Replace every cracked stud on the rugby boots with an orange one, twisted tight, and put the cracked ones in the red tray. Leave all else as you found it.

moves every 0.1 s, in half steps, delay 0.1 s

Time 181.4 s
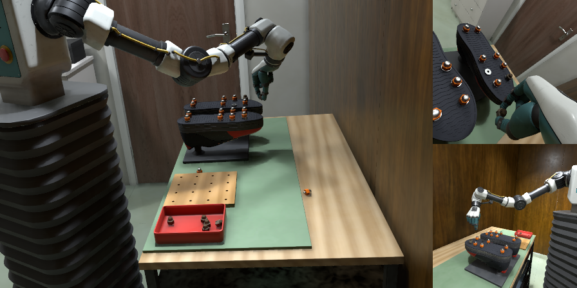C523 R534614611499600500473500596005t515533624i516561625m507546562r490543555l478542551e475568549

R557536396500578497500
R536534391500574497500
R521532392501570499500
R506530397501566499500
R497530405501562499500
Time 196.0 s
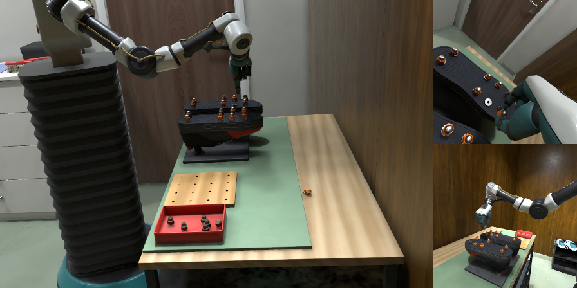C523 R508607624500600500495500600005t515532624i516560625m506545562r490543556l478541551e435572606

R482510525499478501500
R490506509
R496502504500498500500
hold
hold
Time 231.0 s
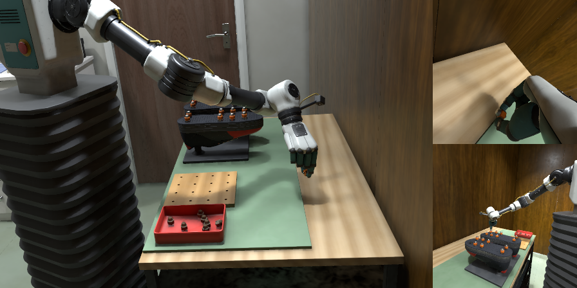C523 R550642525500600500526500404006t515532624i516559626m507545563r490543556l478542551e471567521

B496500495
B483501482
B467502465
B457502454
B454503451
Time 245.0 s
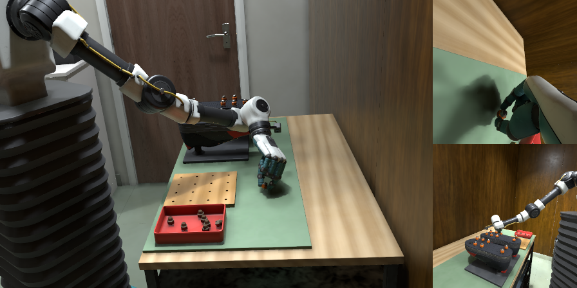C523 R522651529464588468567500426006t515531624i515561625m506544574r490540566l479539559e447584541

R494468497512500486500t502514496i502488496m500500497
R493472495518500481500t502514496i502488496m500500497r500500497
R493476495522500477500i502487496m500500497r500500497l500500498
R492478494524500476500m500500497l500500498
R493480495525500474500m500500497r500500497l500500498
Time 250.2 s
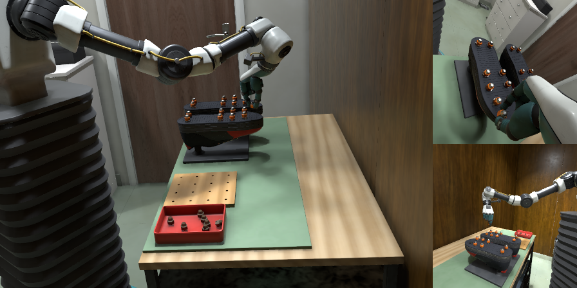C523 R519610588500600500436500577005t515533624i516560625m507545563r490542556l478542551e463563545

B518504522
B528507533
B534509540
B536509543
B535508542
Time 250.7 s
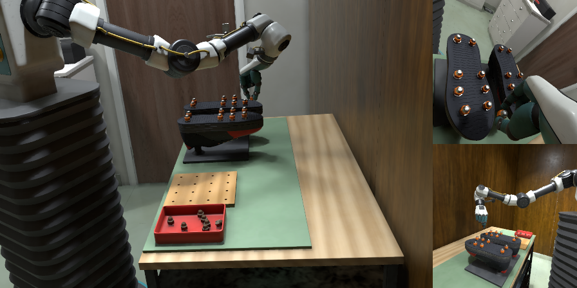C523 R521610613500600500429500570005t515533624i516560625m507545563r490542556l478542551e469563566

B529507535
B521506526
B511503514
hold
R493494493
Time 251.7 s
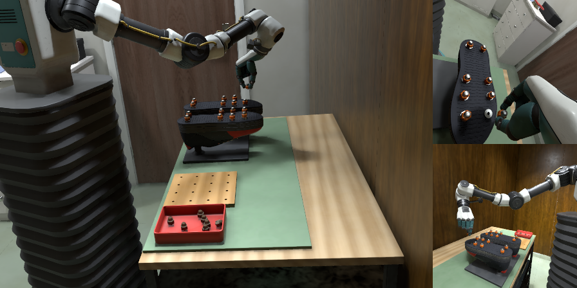C523 R519610645500600500421500562005t515533624i516560625m507545563r490542556l478542551e473563592

hold
R496494496
R496496498
hold
hold
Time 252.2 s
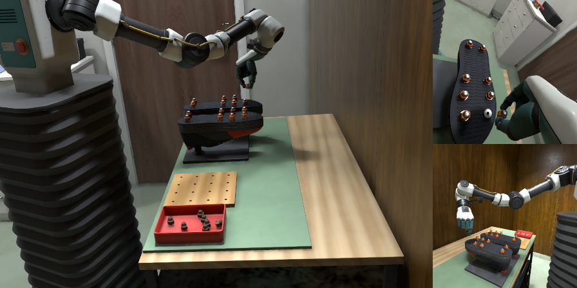C523 R519610645500600500421500562005t515533624i516560625m507545563r490542556l478542551e473563591

hold
hold
hold
R489506494
R483518491
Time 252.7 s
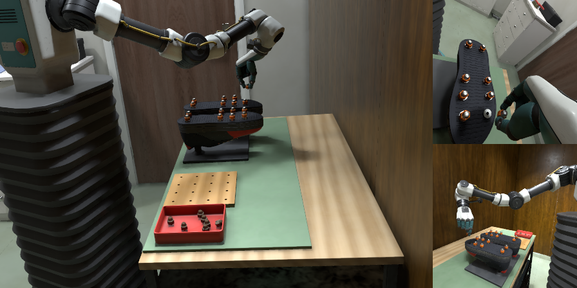C523 R519610645500600500421500562005t515533624i516560625m507545563r490542556l478542551e473564591

R482524489
R483524491
R487522495
R492516497
R496512498
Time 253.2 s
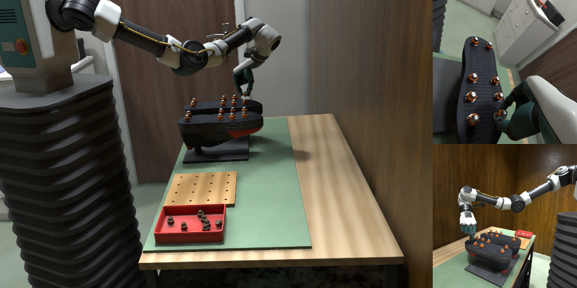C523 R516617643500600500421500562005t515533624i516560625m507545563r490542556l478542551e471569588

R496508498
R496504498
R496500498
hold
hold
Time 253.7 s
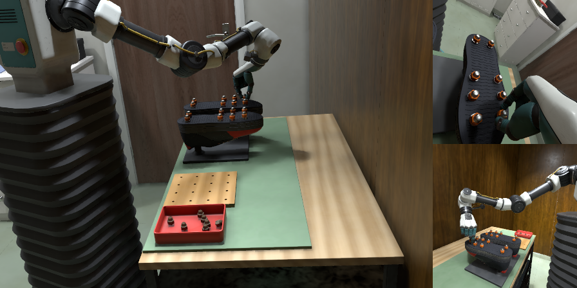C523 R516619643500600500421500562005t515533624i516560625m507545563r490542556l478542551e471569588

hold
hold
R497498500
hold
Rt502514495r500501500
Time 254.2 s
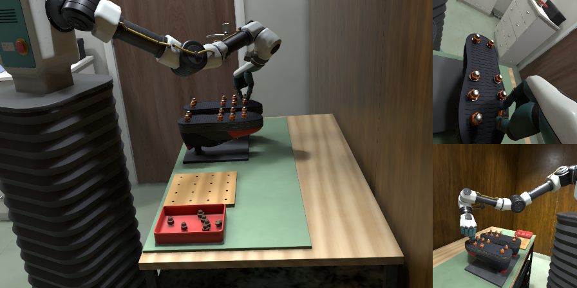C523 R516619643500600500421500562003t516534624i516559625m507545563r490542556l478542551e471569588

Rt501510497i501493498
Rt500506498i500497499
Ri500496499m500500501r500500501l501500501
Rt500503499i500497499
R496494501t500501500i500499500m500500499r500500499l500500499
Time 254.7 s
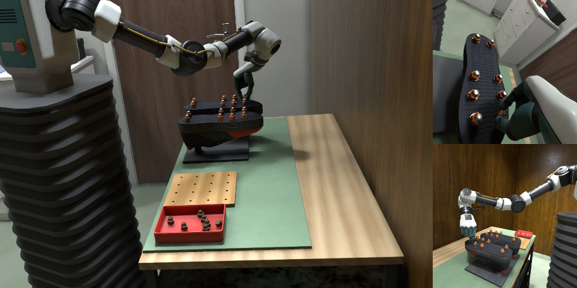C523 R516619643500600500421500562005t516533624i515561625m507545563r490543557l479542552e471569588

Rt500498500i500501500m500500499r500500499l500500499
R498500504t500497500i500504500
R500502506
Rt500498500
hold
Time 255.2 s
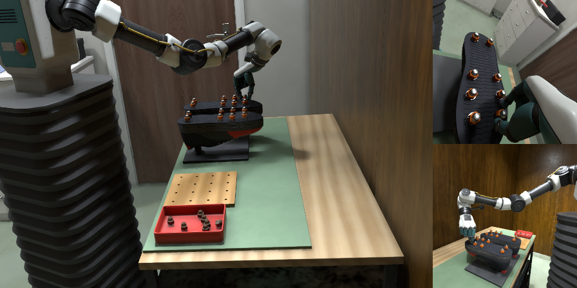C523 R516620644500600500421500562011t517529624i515564625m507545562r490543556l478542551e471568590

hold
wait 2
Rt498505500i500495500m499498512r500497510l501497509
hold
Rt499500500i500495500
Ri500495500
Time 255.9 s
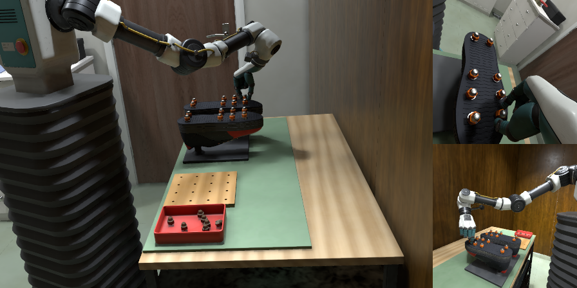C523 R516620644500600500421500562007t516530625i515562626m506543572r490540564l479539557e471568590

Rt501512497i502489497m500501499r500501500l500501500
Rt502524492i504480491m500500497r500500497l500501498
R497496497500502500500t503533486i505472485l501500497
R499496499500520500500i505473486m500500497r500500497l501500497
R497496497500540500500t503531487i504472486m500500497r500500497
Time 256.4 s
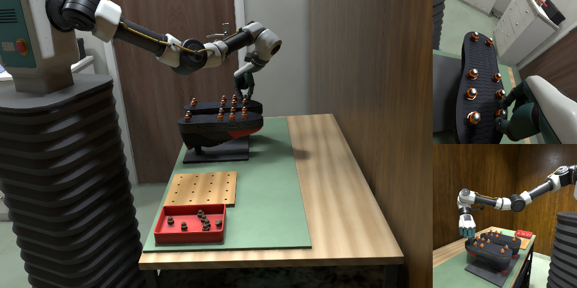C523 R516620644500600500423500563004t515532624i517559625m506543571r490540563l479539557e471568590

R497496497501558499500m500500497r500500497l500500498
R497496497501570499500m500500497r500500497l500500498
R499496499500578500500
R497496500501580501500t505531487m500500497r500501497l500501498
R497496500501582499500
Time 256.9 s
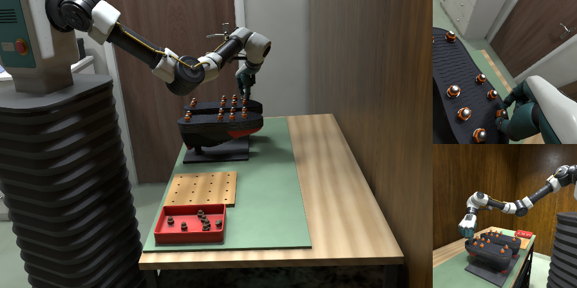C523 R516620644500600499470501595004t514532624i517559625m506544567r490540559l479539554e468578571

R499496499501582499500t505524491i503479491m500500497l500501498
R497496500501580499500t505519494i502483494m500500497r499501498l500501498
R497496500500580500500t505522492i503480492m500501498
R497496500500580500500t505525491i504477490r500501499l500501499
R497496500500582500500t505527489i505473488m500501499r500502499
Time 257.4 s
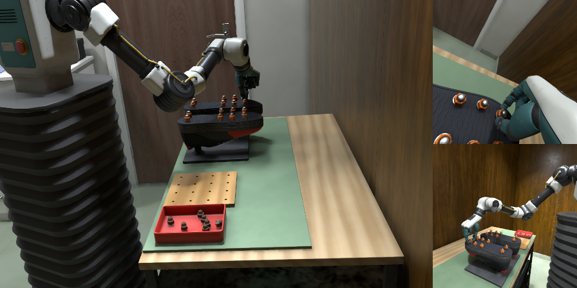C523 R516620644500600500542500591004t515533624i516560625m506544563r490541556l478541551e460586560

R497496500500582500500t506530487i505471485
R496496501500582500500i502470485
R497496500499582499500i504471485
R496496498497580500500
R496496498499580501500
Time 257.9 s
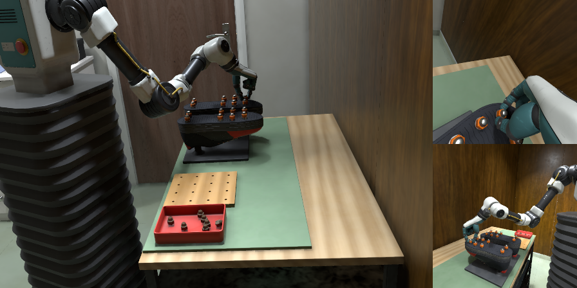C523 R517620644500600501595500532004t515533624i516560625m506545562r490543556l478542551e445596575

R496496498499582501500
R496496498497582500500
R494496500497582500500
R494496500499582501500
R496496501500582500500
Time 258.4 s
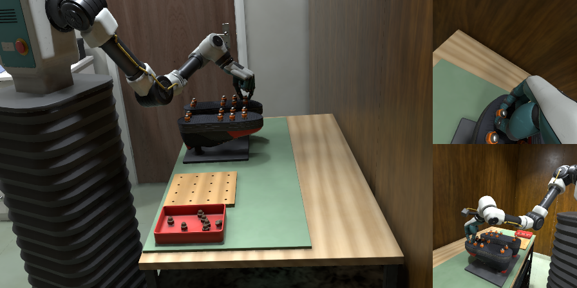C523 R517620644500600501594500467004t516533624i516560625m506545562r490543556l478542551e441593591

R496496501499578501500
R496496501499574501500
R496496498500570500500
R496496498500564500500t511529487i505471486
R493494498500556503500
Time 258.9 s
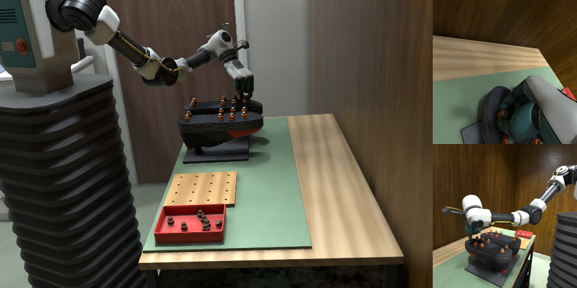C523 R517620644501600500548499413003t510534623i517559625m506545562r490543556l478542551e446579610

R493494498500550503500
R493496498501544501500t514529487i505472486
R493496498501536501500
R490494498500526503500t516530487
R490494498500520503500
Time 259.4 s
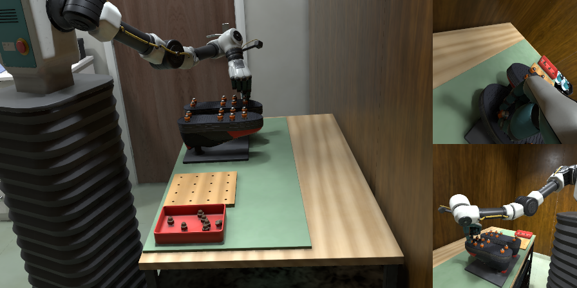C523 R517620644501600500515500401003t509534623i517559625m506545562r490543556l478542551e451568617

hold
hold
Rt517531486i505473487
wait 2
Rt510516495i502486495
R494492500501498501500t499500500i501500500
R496484501501486501500t500498500i500502500
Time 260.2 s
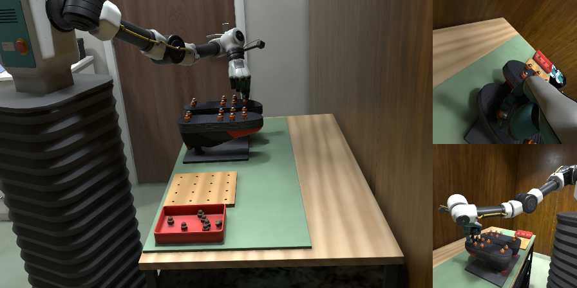C523 R517620644501600500511500401004t510533624i517559625m506545562r490543556l478542551e452566617

R494476500501470501500t500496500i499503500
R494462500500450500500t502494500i499504500m500500502r500499502l500499501
R494454497500438500500t503495501i499505500m500497504r500498506l501497503
R496458496500442500500t504498501i499503500m500500506r500499504l501498505
R497468494500452500500t503500500m500498506r500497504
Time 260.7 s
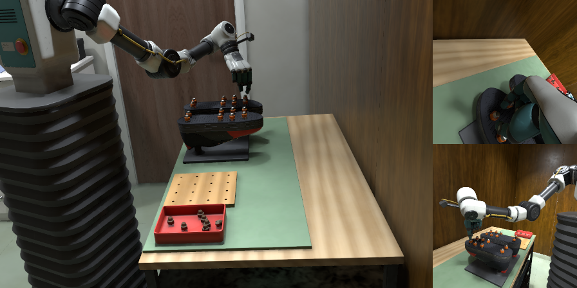C523 R516612644500600501547500412013t512527624i516566625m506543565r490541559l478539553e448576611

R500480497500470500500m500500507r500499505l500500502
R499490499500486500500m500500505l500500502
Rm500501504r500501504
Rl500500502
hold
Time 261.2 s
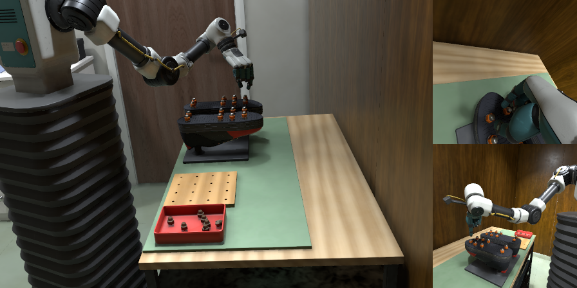C523 R516609644500600500563500422013t514527624i515567625m506543574r490540566l478539558e446581607

Rl500500502
hold
Rl501500501
hold
R492490494499492499500t501488500i500512500
R479482486499476499500t501476500i500524500
R464472476500458500500t501467500i500533499
R452464465500444500500t500475500
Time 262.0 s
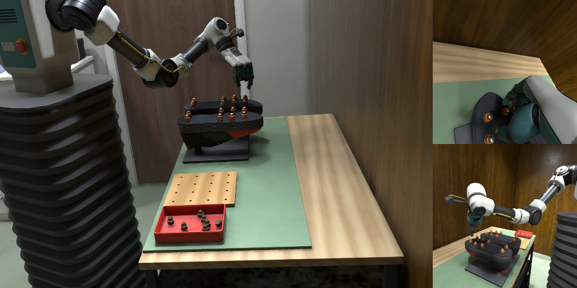C523 R515608642500600500568500427029t515516625i515578626m506543574r490541566l479539559e445584605

R447458459500434500500
R443456455500426500500
R440454455500422500500
R437452455500420500500
R441454456500424500500
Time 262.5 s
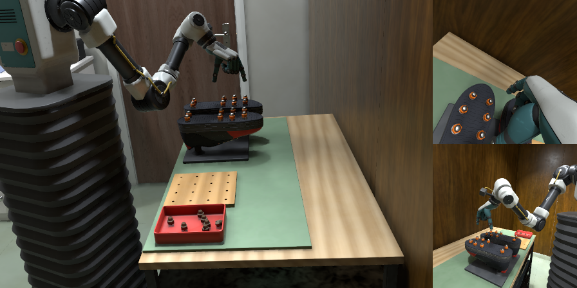C523 R501598632500600500598500480066t515492624i515602625m506543574r490541566l479539559e438597585

R452462465499440501500
R464472476499456501500
R479482489500476500500
R489490497500488500500
hold
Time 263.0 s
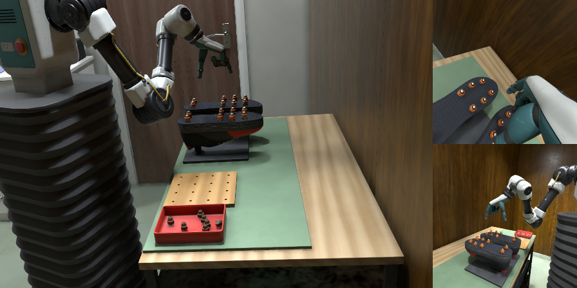C523 R491590623501600500596499528066t515491624i515602625m506543574r490541566l479539559e443597565

hold
hold
hold
hold
R498498504
hold
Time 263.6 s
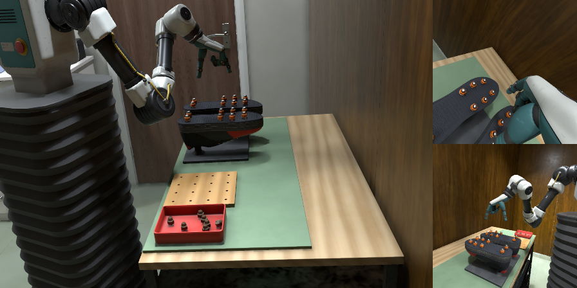C523 R491590624500600500596500529066t515491624i515602625m506543574r490541566l479539559e444597564

hold
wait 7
R497496503
hold
hold
hold
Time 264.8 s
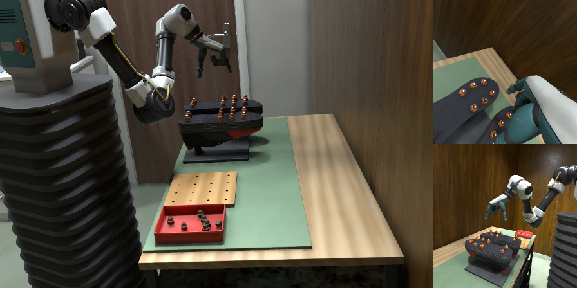C523 R491590624500600500596500529066t515491624i515602625m506543574r490541566l479539559e444597564

hold
hold
hold
hold
hold
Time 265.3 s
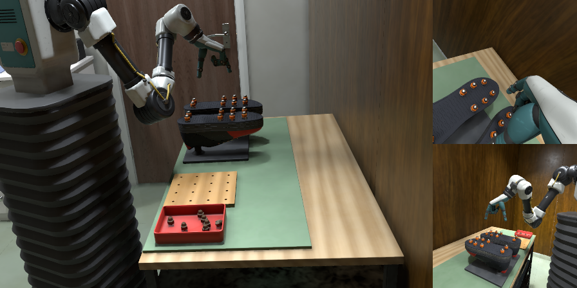C523 R491590624500600500596500529066t515491624i515602625m506543574r490541566l479539559e444597564

done
